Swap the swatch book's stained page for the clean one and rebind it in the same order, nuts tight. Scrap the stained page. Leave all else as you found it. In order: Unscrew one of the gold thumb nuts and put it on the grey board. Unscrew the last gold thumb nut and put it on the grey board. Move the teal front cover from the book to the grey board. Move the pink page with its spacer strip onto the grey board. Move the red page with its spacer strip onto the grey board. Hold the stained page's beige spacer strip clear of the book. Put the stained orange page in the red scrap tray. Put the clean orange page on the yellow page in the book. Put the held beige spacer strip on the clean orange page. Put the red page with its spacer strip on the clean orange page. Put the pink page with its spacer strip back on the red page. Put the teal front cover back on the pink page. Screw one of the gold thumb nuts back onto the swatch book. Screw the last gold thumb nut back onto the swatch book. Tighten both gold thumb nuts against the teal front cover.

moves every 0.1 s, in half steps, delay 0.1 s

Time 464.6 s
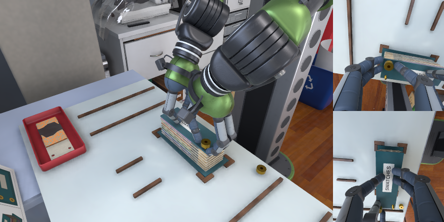C537 R510585365500600500569501572014t500484644i512515645m488515646e534495457 L521584341500600500427500568023t500521646i512480647m488480647e591499387

L500498503499396501500
L501500501499396501500
L501500501499394501500
L500498503499408501500
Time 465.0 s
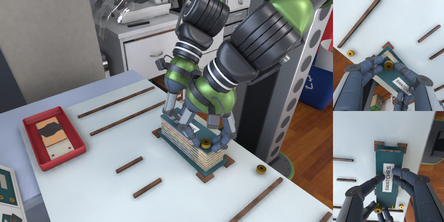C537 R510585365500600500569501572014t500484644i512515645m488515646e534495457 L521584341500600500401500510023t500521646i512480647m488480647e598501395

L499498504499442501500
hold
hold
hold
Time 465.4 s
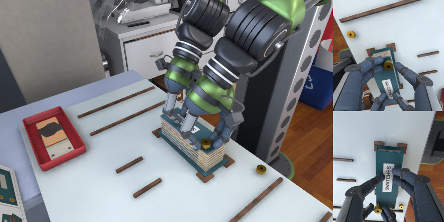C537 R510585365500600499569501572014t500484644i512515645m488515646e534495457 L521584341500600500405500469023t500521646i512480647m488480647e601501399

hold
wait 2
Lt500494500i500505500m500505500
hold
L500498500t500494500i500505500m500505500
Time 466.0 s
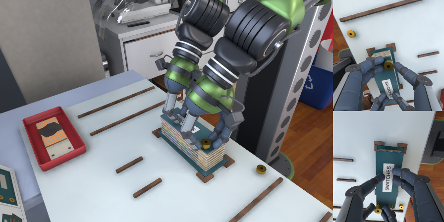C537 R510585365500600500569501572014t500484644i512515645m488515646e534495457 L521584341500600500405500469019t500519646i512482647m488482647e602501399

Lt500500499i500505500m500505500
Li500505500m500505500
Li500505500m500501500
Lt500496499i500501499m500501499
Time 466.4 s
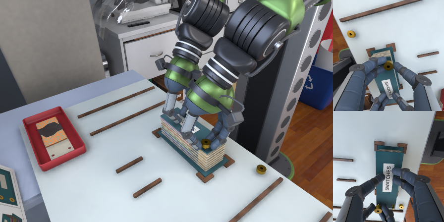C537 R510585365500600500569500572014t500484644i512515645m488515646e534495457 L521584341500600500405500469014t500519646i512487647m488487647e601501399

Lt500491497i500502498m500503498
L500500503500512500500t500490497i500503498m500505498
L501498501500546500500i500504498
L503498503500578500500
L501498501499600501500i500505498m500506498
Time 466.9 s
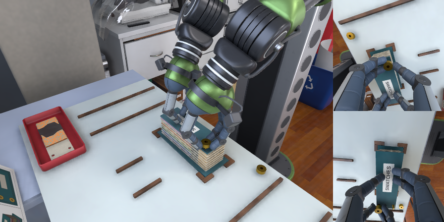C537 R510585365500600500569500572014t500484644i512515645m488515646e534495457 L521584341500600500402500478012t500516645i512488646m488487646e601501398

L501498501500606503500t500491497
L501498501501606501500t500490497i500505499m500506498
L501498501501606501500
L501498501500606500500
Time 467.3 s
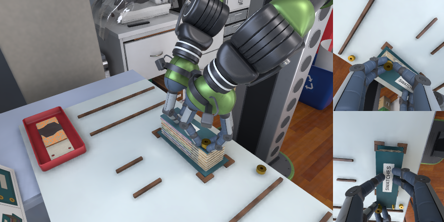C537 R510585365500600499569500572014t500484644i512515645m488516646e534495457 L521584341499600499408500539010t500516645i512489646m488488646e596500393

L501498501501608499500
L500498500501608499500
L501498499501606499500
L501498499501606499500
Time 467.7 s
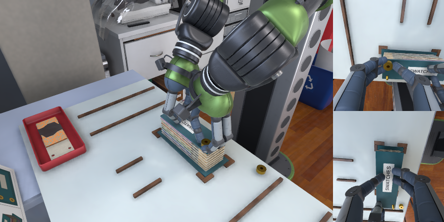C537 R510585365500600499569501572014t500484644i512515645m488515646e534495457 L521584341499600500450500587010t500516645i512489646m488488646e587498384

L500498500501592499500
L500498500501560499500
hold
hold
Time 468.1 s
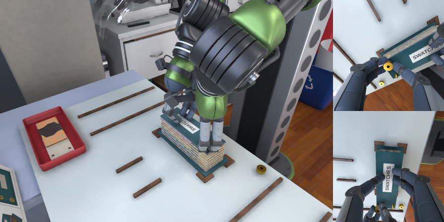C537 R510585365500600499569501572014t500484644i512515645m488515646e534495457 L521584341499600501503499600010t500516645i512489646m488488646e580495378

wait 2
Lt500491497i500504498
Lt500496498i500502499m500502499
Lt500501500i500499500m500499500
Lt500502500i500498500m500498500
Lt500503500i500497500m500497500
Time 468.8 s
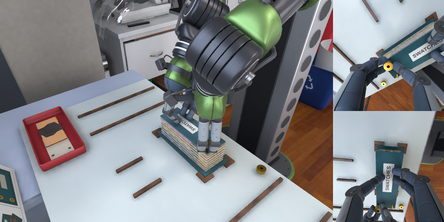C537 R510585365500600500569501572014t500484644i512515645m488515646e534495457 L521584341500600501507499600012t500518646i512488646m488487646e579495378

Lt500503500i500496500m500496500
Lt500504500i500493500m500494500
Lt500502500
hold
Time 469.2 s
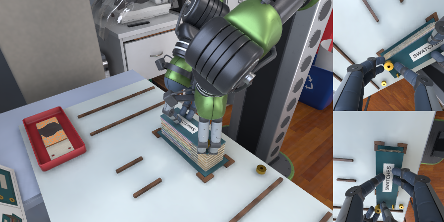C537 R510585365500600500569501572014t500484644i512515646m488515646e534495457 L521584341500600501507499600021t500521646i512483646m488483646e579495377

Lt500499500
hold
L501498501500474500500
L501498501500440500500
L501498501499410501500
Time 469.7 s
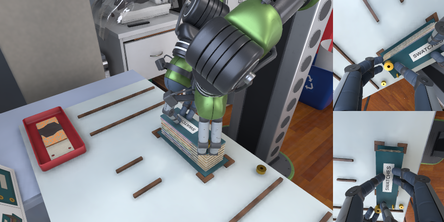C537 R510585365500600500569501572014t500484644i512515646m488516646e534495457 L521584341500600501503499600023t500521646i512481646m488481646e579495378

L501498501499398501500
L503498503500396500500
L500498503500396500500
L500498503500394500500
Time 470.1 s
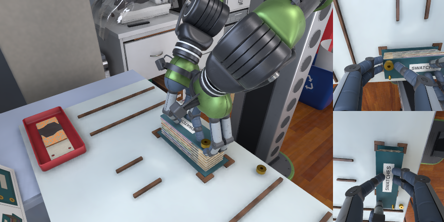C537 R510585365500600500569501572014t500484644i512515646m488515646e534495457 L521584341500600500447500585023t500521646i512480646m488481646e587498384

L500500503499394501500
L500500503499394501500
L501498501499396501500
L501498501499396501500
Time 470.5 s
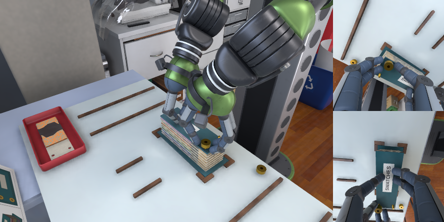C537 R510585365500600500569501572014t500484644i512515646m488515646e534495457 L521584341500600501406500535023t500521646i512480646m488481646e595500393

L501498501497396500500
L499498504499420501500
L497498503497456503500
hold
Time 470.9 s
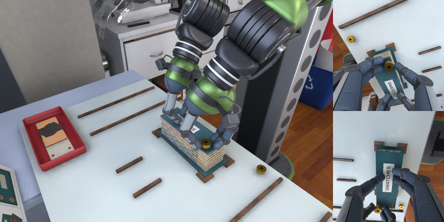C537 R510585365500600500569501572015t500484644i512515646m488515646e534495457 L522584341500600500403500475023t500521646i512480646m488481646e601501398

hold
hold
Lt500498500m500501500
Lt500495500i500504500m500504500
Lt500495500
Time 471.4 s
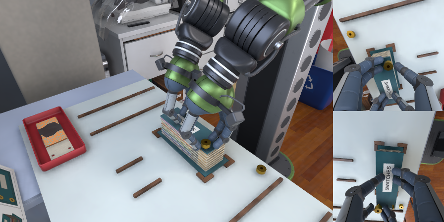C537 R510585365500600500569500572015t500484644i512515646m488516646e534495457 L521584341499600499405499469023t500521646i512480646m488481646e602501399

Lt500495500m500504500
Lt500500499i500504500m500505500
hold
Li500504500m500499500
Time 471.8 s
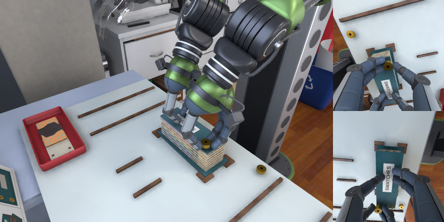C537 R510585365500600500569500572015t500484644i512515646m488516646e534495457 L521584341499600499405499469015t500518646i512485646m488485647e602501399

Li500504500m500499500
Lt500501500i500504500
L501498501501526499500t500499500i500499500m500501500
L501498501501560499500t500496499i500501499m500504499
L500498503500590500500i500502499
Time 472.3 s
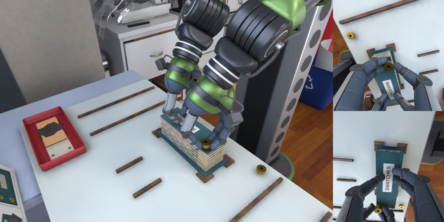C537 R510585365500600500569501572015t500484644i512515646m488515646e534495457 L522584341500600500403500477015t500519645i512488646m488485647e601501399

L500500503499602501500
L500498503500606503500t500495498i500502499m500502499
L499498501501606501500i500503499m500502499
L500498500500606500500t500494498i500504499m500503499
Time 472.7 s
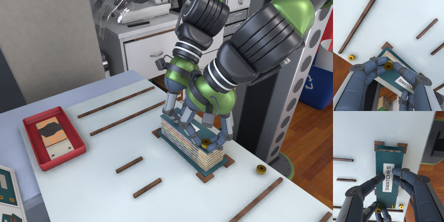C537 R510585365500600500569500572015t500484644i512515646m488516646e534495457 L521584341500600499407500537012t500517645i512488646m488488646e597501394

L500498500500606500500
L500498500501606499500t500494498i500505498m500504499
L500498500501606499500t500493498i500506498
L500498500501606499500t500492497m500505498
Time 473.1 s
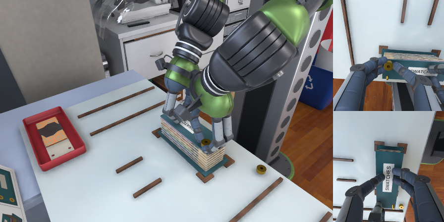C537 R510585365500600500569501572015t500484644i512515646m488516646e534495457 L521584341499600500449500586011t500517645i512489646m488489646e589499385

L500498500501604499500m500504498
L501496501501578499500m500505498
L501496501500544500500i500506498
hold
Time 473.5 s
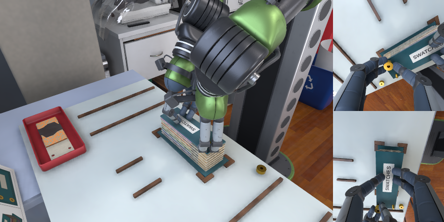C537 R510585365500600500569500572015t500484644i512515646m488516646e534495457 L521584341499600501503499600010t500516644i512489646m488489646e580496378

L501498501499504499500
hold
hold
Lt500493498m500504499
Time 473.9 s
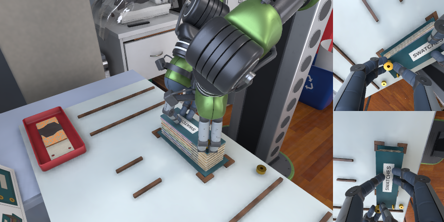C537 R510585365500600500569500572015t500484644i512515646m488516646e534495457 L521584341500600501507499600010t500516644i512489646m488489646e579495378

Lt500497499i500503499m500502499
Lt500501500i500499500m500499500
Lt500502500i500498500m500498500
Lt500503500i500497500m500497500
Lt500503500i500496500m500497500
Li500497500m500497500
Lt500501500i500495500m500496500
L500498503500498500500t500499500i500495500m500496500
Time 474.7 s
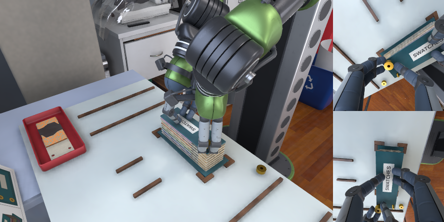C537 R510585365500600500569500572015t500484644i512515646m488516646e534495457 L521584341500600501507499600018t500521645i512485646m488485646e579495378

L499498501500474500500t500500501
L500498500500438500500m500497501
L501500501500410500500
L503500503500398500500
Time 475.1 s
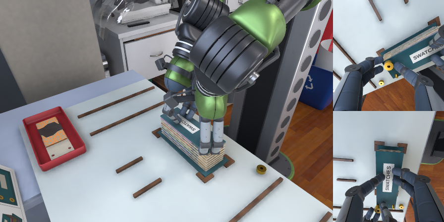C537 R510585365500600500569500572015t500484644i512515646m488516646e534495457 L521584341500600500492500600023t500521646i512481646m488481646e581496379

L501498501499396501500
L500498503499396501500
L500498503499396501500
L500498503499394501500
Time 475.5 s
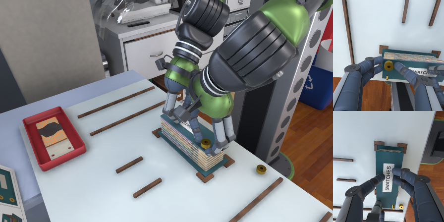C537 R510585365500600500569500572015t500484644i512516646m488516646e534495457 L521584341500600500434500575024t500521646i512480646m488480647e589499386

L501498501499394501500
L500500503499394501500
L500500503499396501500
L500500503499396501500
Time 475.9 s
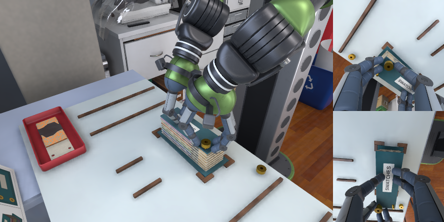C537 R510585365500600500569500572015t500484644i512516646m488516646e534495457 L521584341500600500402500520024t500521646i512480646m488480647e597501394

L500498503499422501500
L499498504499456501500
L499498501
hold
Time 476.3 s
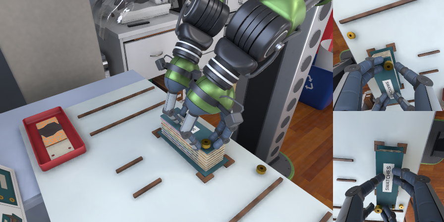C537 R510585365500600500569501572015t500484644i512515646m488516646e534495457 L521584341500600500405500470024t500521646i512480646m488480647e601501399

hold
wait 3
Lt500494500i500504501m500505500
hold
Lt500494500i500505500m500505500
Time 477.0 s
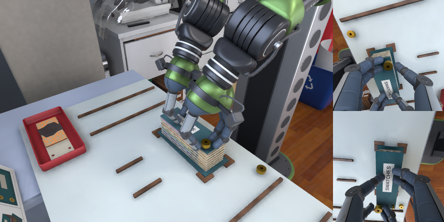C537 R510585365500600500569500572015t500484644i512516646m488516646e534495457 L521584341500600500405500469022t500520646i512481646m488481647e601501399

Lt500499500i500506500m500505500
Lt500500499i500506500m500505500
Li500506500m500501500
Lt500494498i500502499m500502499
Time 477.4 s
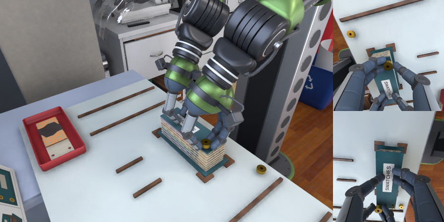C537 R510585365500600500569500572015t500484644i512516646m488516646e534495457 L521584341500600500405500469014t500518646i512487647m488486647e601501399

Lt500490497i500503498m500504498
L500498503500510500500t500489497m500505498
L503498503500544500500t500491497i500504498m500506498
L503498503500576500500i500505498
L503500503499598501500t500491497i500505498m500507498
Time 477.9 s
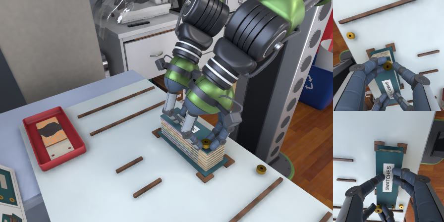C537 R510585365500600500569500572015t500484644i512516646m488516646e534495457 L521584341500600500403500477012t500516646i512488647m488487647e601501398

L501498501500606503500t500489496i500505498m500506497
L501498501501606501500i500505498m500506497
L501498501501606501500
L501498501501606499500m500506498
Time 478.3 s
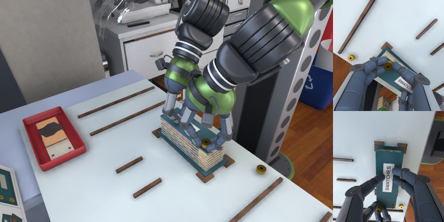C537 R510585365500600499569500572015t500484644i512516646m488516646e534495457 L521584341499600499407500537010t500516646i512489646m488488646e596500393

L503498500501608499500
L503498500501608499500
L503498500501606499500
L501498499501606499500
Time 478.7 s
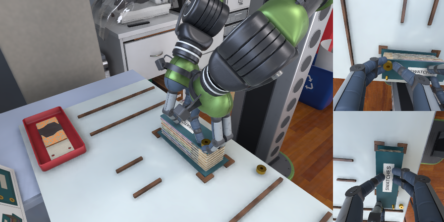C537 R510585365500600499569500572015t500484644i512516646m488516646e534495457 L521584341499600500449500586010t500515646i512489646m488488646e588498384

L501496499501596499500
L501496499501564499500
hold
hold
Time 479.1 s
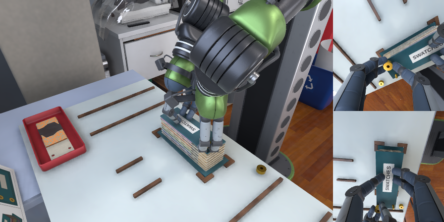C537 R510585365500600499569501572015t500484644i512516646m488516646e534495457 L521584342499600501503499600010t500515646i512489646m488488646e580496378

hold
Lt500490496m500505498
Lt500496498i500502499m500502499
Lt500501500i500499500m500499500
Lt500502500i500498500m500498500
Lt500502500i500497500m500497500
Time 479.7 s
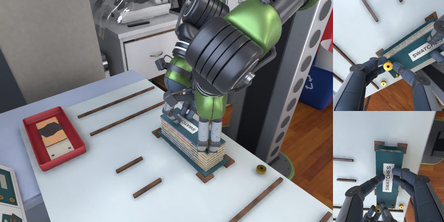C537 R510585365500600499569501572015t500484644i512516646m488516646e534495457 L521584341500600501507499600012t500517646i512488646m488487646e579495378

Lt500503500i500496500m500496500
Lt500504499i500494500m500495500
Lm500495500
Lt500501500i500496500
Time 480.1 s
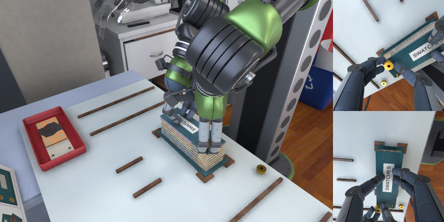C537 R510585365500600500569501572015t500484644i512516646m488516646e534495457 L521584341500600501507499600019t500520646i512484646m488483646e579495378

hold
hold
L501500501499474501500
L501500501499440501500
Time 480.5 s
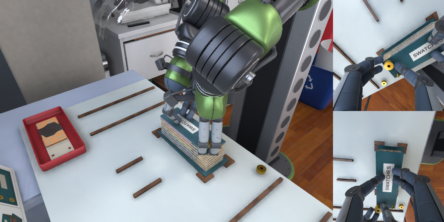C537 R510585365500600500569501572015t500484644i512516646m488516646e534495457 L521584341500600501506499600024t500522646i512480646m488480646e579495378

L501500501500410500500
L500498503500398500500
L500498503500396500500
L501498504499396501500
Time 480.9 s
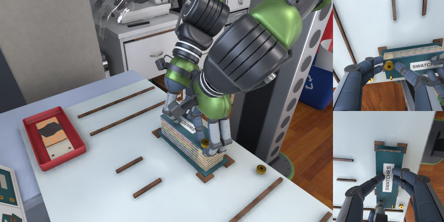C537 R510585365500600500569501572015t500484644i512516646m488516646e534495457 L521584341500600500454500589024t500522646i512480646m488480646e585498382

L500498503499394501500
L500498503499394501500
L500498503499394501500
L500500503499396501500
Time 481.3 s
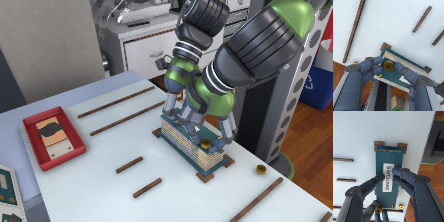C537 R510585365500600500569501572015t500484644i512516646m488516646e534495457 L521584341500600500410500543024t500522646i512480646m488480646e594500391

L500500503499396501500
L501500501499396501500
L500498503499420501500
hold
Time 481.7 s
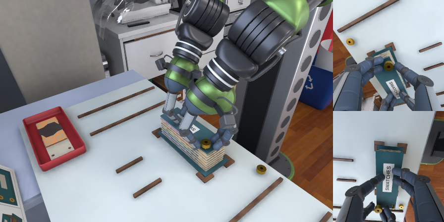C537 R510585365500600500569501572015t500484644i512516646m488516646e534495457 L522584341500600500402501480024t500522646i512480646m488480646e600501397

hold
hold
hold
Lt500498500m500501500
Lt500495500i500504500m500504500
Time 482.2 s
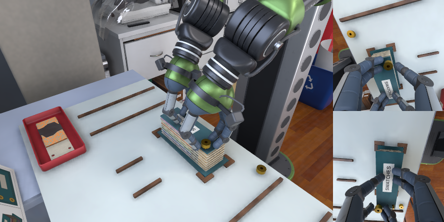C537 R510585365500600500569500572015t500484644i512516646m488516646e534495457 L521584341500600500405500469024t500521646i512480646m488480646e601501399

Lt500495500
Lt500495500m500504500
Lt500499500i500504501m500504501
Lm500504500
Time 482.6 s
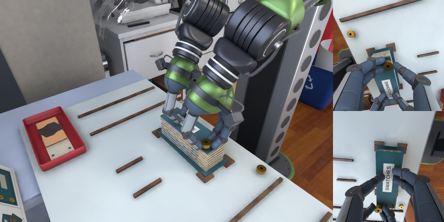C537 R510585365500600500569500572015t500484644i512516646m488516646e534495457 L521584341500600500405500469016t500517646i512484646m488484646e601501399

Lt500501499i500504500m500505500
Li500506500m500501500
Li500506500
Lt500498499i500501499m500502499
Lt500494498i500503498m500505498
L500498500500524500500t500493498m500506498
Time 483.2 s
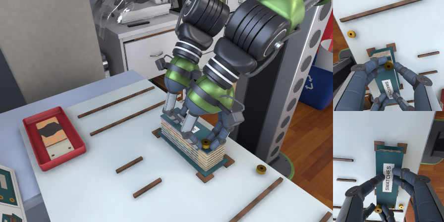C537 R510585365500600500569501572015t500484644i512516646m488516646e534495457 L522584341500600500405500469014t500519645i512488647m488487647e601501399

L500498500500560500500i500504498
L500498500500590500500t500493498i500505498
L499498501499602501500t500492498i500505498m500505498
L499498501500606503500t500491497i500505498m500506498
